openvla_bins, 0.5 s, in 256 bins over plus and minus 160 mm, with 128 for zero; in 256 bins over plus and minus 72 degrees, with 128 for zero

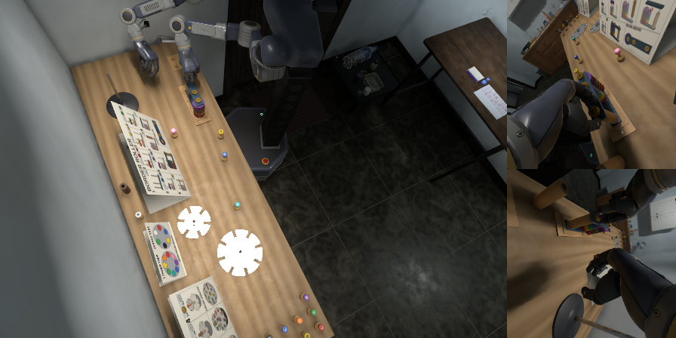R -496 -458 1457, -33 71 62, 89 46 -5, 32, tips 15 23 124, 24 70 125, 6 71 126, -10 40 66, -22 39 60. L -311 -433 1468, -12 35 93, -39 -88 28, 32, tips 15 -23 125, 24 -70 125, 7 -70 125, -10 -40 66, -21 -39 60. Base. Camera 1393, 13 -35 -93

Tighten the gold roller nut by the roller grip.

128 128 128 128 128 128 86 128 128 128 128 128 128 128 128 128 128 128 128 128 128 128 128 127 128 128 129 132 43 128 121 128 127 134 128 128 136 128 128 128 128 128 128 128 128 128 128
